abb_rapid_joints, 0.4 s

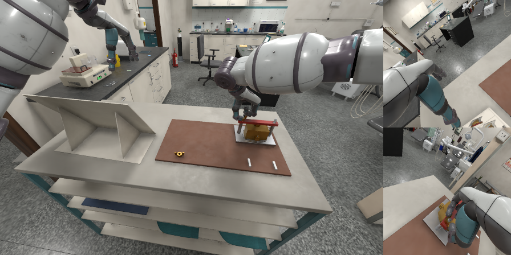R joints 135 16 -116 85 80 -94 130, 827 -43 112, 0 1 -100, 45 -89 0, 4, tips 9 38 132, 29 72 136, 9 54 86. L joints 96 61 -29 100 66 -98 23, 738 459 347, 0 0 -100, -100 0 0, 119, tips 21 14 152, 30 -130 154, 6 -130 154. Torso joints 424. Camera 225 25 507, 74 22 -63, 29 -96 0
T_ROB_R: MoveAbsJ [135.4,15.5,-116.0,85.0,79.7,-93.9,129.6], vmax, fine, tool0;
T_ROB_R: g_MoveTo 4.5;
T_ROB_R: Set_thumb [8.6,38.3,132.5];
T_ROB_R: Set_index [28.7,71.9,135.7];
T_ROB_R: Set_middle [8.7,54.5,86.1];
T_ROB_L: MoveAbsJ [96.1,60.8,-29.4,99.7,66.1,-98.4,22.8], vmax, fine, tool0;
T_ROB_L: g_MoveTo 119.0;
T_ROB_L: Set_thumb [21.4,13.5,151.9];
T_ROB_L: Set_index [29.9,-129.6,153.6];
T_ROB_L: Set_middle [5.8,-130.1,154.5];
Set_torso [423.7];

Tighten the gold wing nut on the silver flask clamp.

T_ROB_R: MoveAbsJ [136.9,18.0,-117.3,90.0,76.0,-88.1,122.2], vmax, fine, tool0;
T_ROB_R: g_MoveTo 14.1;
T_ROB_R: Set_thumb [18.7,32.7,133.3];
T_ROB_R: Set_index [25.5,85.3,135.5];
T_ROB_R: Set_middle [8.7,54.4,92.3];
T_ROB_L: MoveAbsJ [96.1,60.8,-29.4,99.8,66.1,-98.5,22.9], vmax, fine, tool0;
